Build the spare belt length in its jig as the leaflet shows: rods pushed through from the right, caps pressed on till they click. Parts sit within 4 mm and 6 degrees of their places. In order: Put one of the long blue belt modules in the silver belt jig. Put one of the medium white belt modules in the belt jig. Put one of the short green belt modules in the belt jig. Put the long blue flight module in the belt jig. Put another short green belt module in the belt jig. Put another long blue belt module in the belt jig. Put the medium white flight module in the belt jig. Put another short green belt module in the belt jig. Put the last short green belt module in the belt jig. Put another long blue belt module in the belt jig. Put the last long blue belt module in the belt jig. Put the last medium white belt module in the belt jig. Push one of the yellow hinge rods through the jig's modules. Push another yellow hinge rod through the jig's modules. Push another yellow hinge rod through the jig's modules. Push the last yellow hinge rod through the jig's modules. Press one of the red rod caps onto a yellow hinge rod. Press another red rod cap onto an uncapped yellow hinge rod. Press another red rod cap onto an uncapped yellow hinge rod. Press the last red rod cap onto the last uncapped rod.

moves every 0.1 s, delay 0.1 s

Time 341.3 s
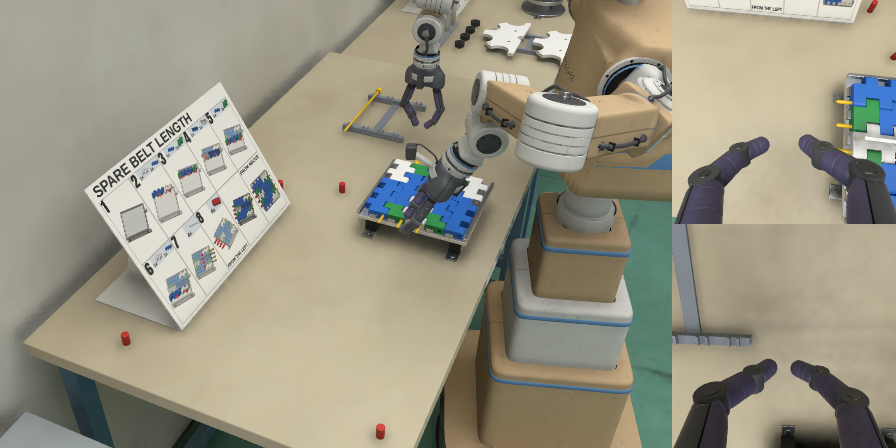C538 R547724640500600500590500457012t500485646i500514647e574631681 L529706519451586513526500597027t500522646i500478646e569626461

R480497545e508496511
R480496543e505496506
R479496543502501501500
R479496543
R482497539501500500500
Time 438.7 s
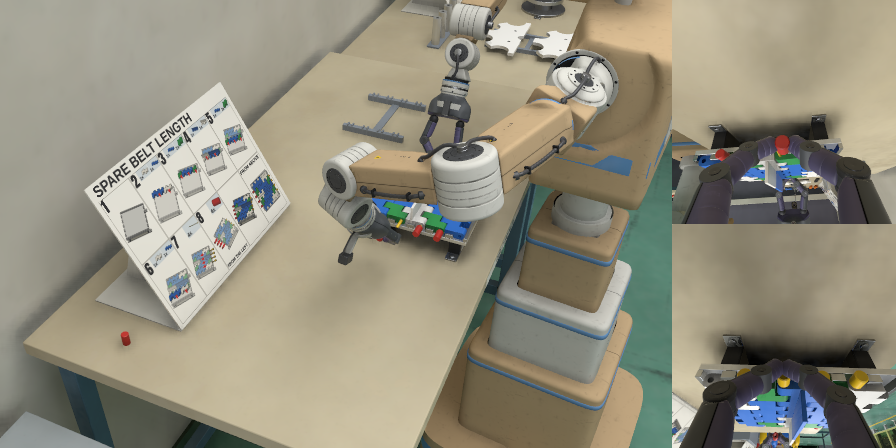C538 R553727598479587456590500456000t500492646i500504647e598647672 L517723528529575559411498546007t500511645i500487646e543647462

L513507510502498498500
L510505511
L506501507
hold
hold
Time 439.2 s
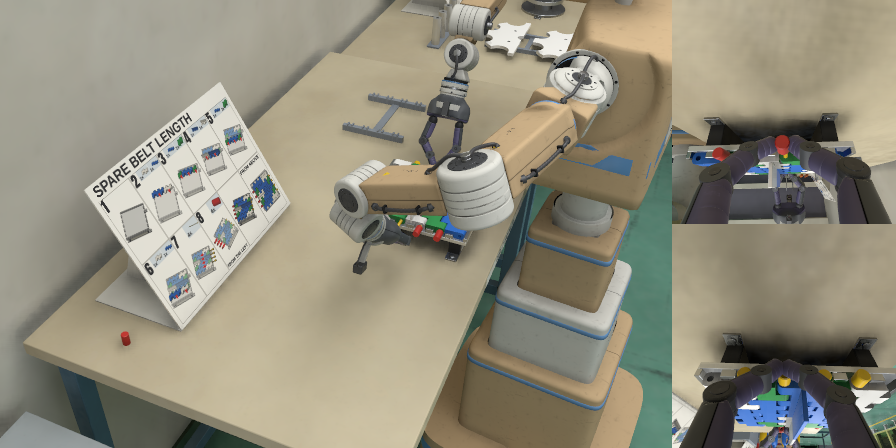C538 R553727598479587456590499456000t500492646i500504647e597647672 L522727531530571563409501542007t500511645i500487646e545648460

hold
hold
hold
L501498502
hold
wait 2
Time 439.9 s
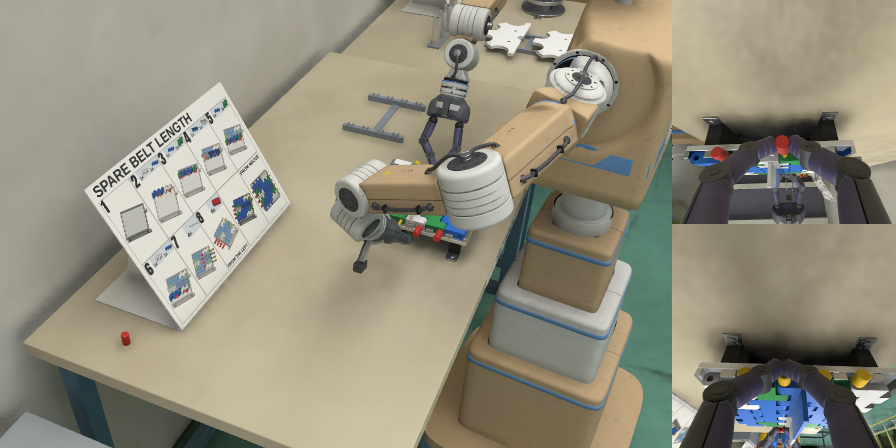C538 R553727598479587456590500456000t500492646i500504647e597647672 L522727531530571563409501542007t500511645i500487646e545648460

R502499500 L502499502
L503499504
R501499499 L504499505
L504499506
L504498506
Rt500505498i500493497 L503498504
